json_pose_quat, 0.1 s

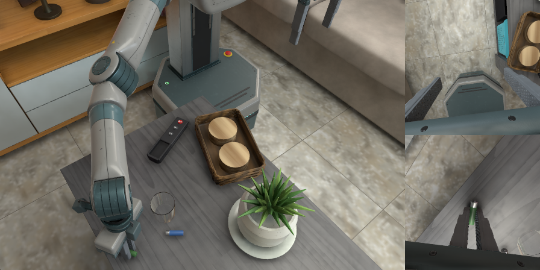R 635 -757 15, 6 -9 -99, -54 84 -10, 13. L 519 -51 333, 0 0 -100, 0 -100 0, 128. Camera 944 -759 836, -48 37 -79, 60 80 1
{"right": {"position": [0.635, -0.757, 0.015], "rotation": [0.016, -0.282, 0.958, -0.049], "gripper": 0.013}, "left": {"position": [0.519, -0.051, 0.333], "rotation": [0.001, -1.000, 0.000, 0.001], "gripper": 0.128}}

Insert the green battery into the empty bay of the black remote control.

{"right": {"position": [0.635, -0.756, 0.014], "rotation": [0.016, -0.282, 0.958, -0.050], "gripper": 0.000}}
